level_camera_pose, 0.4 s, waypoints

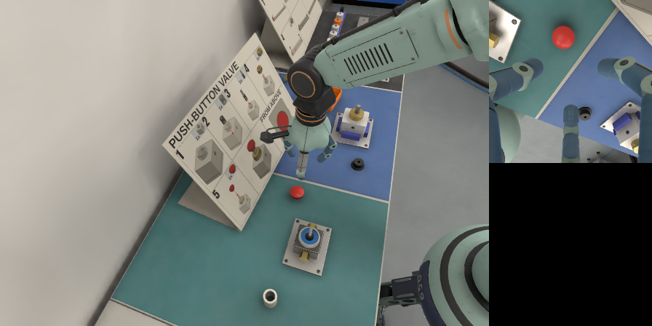R 96 594 441, 1 100 1, 30 -1 95, 60, tips 0 -38 147, 33 19 147, -32 20 147. Base. Camera 723, -6 80 60, 100 8 0
R524648360501600501530499595060t500500500i500500500m500500500 B500500500

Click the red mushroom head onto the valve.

R521657357500600500521500598060t500500499m500501500
